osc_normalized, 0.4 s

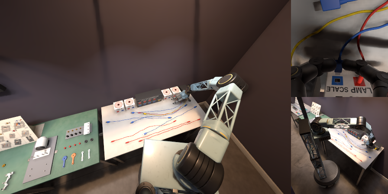R 832 -170 932, 20 13 -97, -45 89 2, 9, tips 0 -18 157, 30 125 156, 0 15 160, -30 115 165. Base. Head 6 53. Camera 15 211 1994, 60 6 -80, 10 -100 0

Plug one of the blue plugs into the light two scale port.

[0.007, 0.004, -0.010, 0.000, 0.000, 0.011, 1.00, 0.000, 0.000, 0.000, 0.000, 0.000, 0.000, 0.000, 0.000, 0.000, 0.000, 0.000, 0.000, 0.000, 0.000, 0.000, 0.000, 0.000]
